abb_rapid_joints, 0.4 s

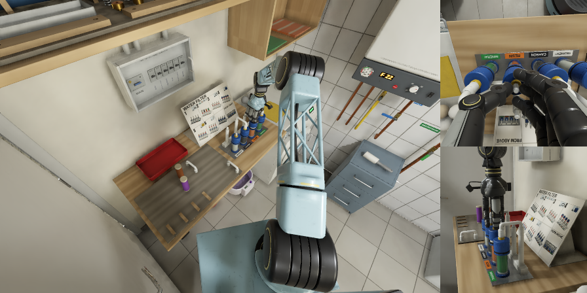R joints 20 63 10 67 -12 51 -127, 880 -210 190, 0 0 -100, -50 87 0, 10, tips 0 -13 176, 30 8 178, 0 20 178, -30 8 178. Torso joints 780. Camera 14 189 1045, 61 -12 -78, -19 -98 0
MoveAbsJ [19.8,63.4,10.5,66.8,-12.4,50.8,-127.1], vmax, fine, tool0;
g_MoveTo 9.8;
Set_thumb [0.0,-12.7,175.9];
Set_index [30.3,7.6,178.1];
Set_middle [0.0,20.3,178.4];
Set_ring [-30.3,8.0,178.1];
Set_torso [780.2];

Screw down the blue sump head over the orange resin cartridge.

MoveAbsJ [19.8,63.3,10.4,66.9,-12.4,50.7,-127.0], vmax, fine, tool0;
g_MoveTo 0.0;
Set_thumb [0.0,9.2,163.3];
Set_index [30.3,-3.5,172.1];
Set_middle [0.0,5.8,173.1];
Set_ring [-30.3,-3.2,172.0];
